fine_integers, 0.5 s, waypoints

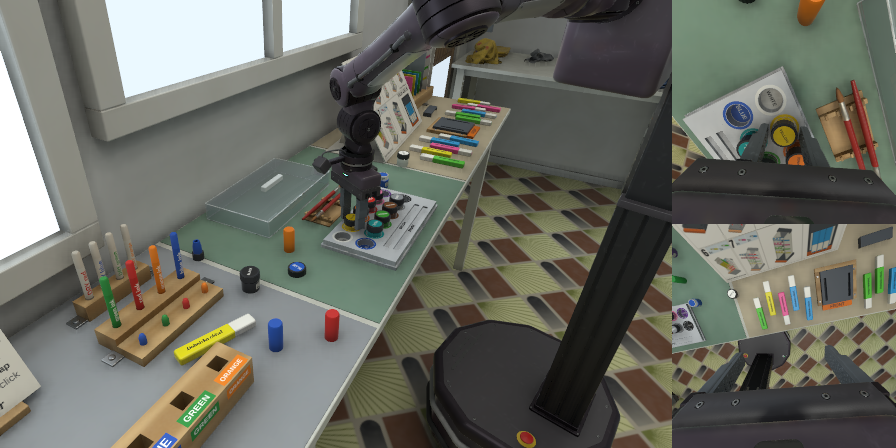R 405 -179 358, 0 0 -100, 11 -99 0, 110. L 368 402 40, 0 0 -100, 96 -29 0, 42. Base. Camera -118 1073 529, 53 -67 -52, -77 -64 4
40510,-17859,35791,31336,1724,37,11000,36848,40247,4049,-25226,-18675,33,4188,0,0,0

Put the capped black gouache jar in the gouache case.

40587,-17845,35769,31337,1723,36,11000,36912,40244,6606,-25230,-18691,17,4094,6,2,-5
